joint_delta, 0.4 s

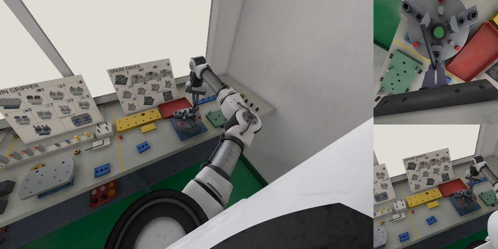R joints 68 87 -78 71 84 -101 -136, 761 -343 997, 0 0 -100, 67 74 0, 7. Torso joints 685. Base. Head -26 49. Camera 240 -34 1474, 60 -29 -75, -44 -90 0

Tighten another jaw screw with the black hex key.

R500496501501496501533493 B500500500
